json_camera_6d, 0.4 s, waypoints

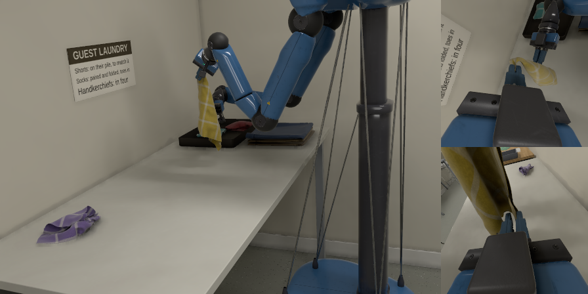R -72 -120 1982, -36 56 -75, -91 -3 41, 11. L -83 -285 1862, -33 40 85, 82 57 5, 2. Base. Camera 601, -8 -96 -27
{"right": {"position": [-0.072, -0.120, 1.982], "rotation": [-0.206, -0.828, -0.522, -0.911, -0.033, 0.411], "gripper": 0.011}, "left": {"position": [-0.083, -0.285, 1.862], "rotation": [0.466, -0.718, 0.518, 0.820, 0.570, 0.053], "gripper": 0.002}, "base": [0.000, 0.000, 0.000]}

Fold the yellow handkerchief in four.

{"right": {"position": [-0.073, -0.122, 1.981], "rotation": [-0.206, -0.828, -0.522, -0.911, -0.033, 0.412], "gripper": 0.000}, "left": {"position": [-0.083, -0.285, 1.861], "rotation": [0.466, -0.718, 0.518, 0.820, 0.570, 0.052], "gripper": 0.000}, "base": [0.000, 0.000, 0.000]}
